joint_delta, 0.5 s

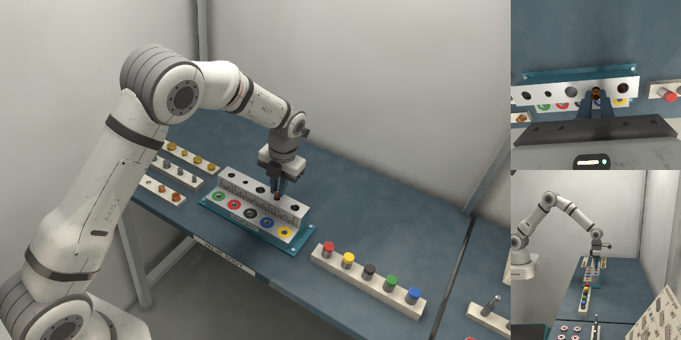R joints 19 36 94 0 50 -10, 604 -189 113, 0 0 -100, -15 -99 0, 14. Torso joints 523. Base. Camera -104 -415 850, 68 28 -67, 42 -90 5

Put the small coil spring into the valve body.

R500507500500493500486 B500500500
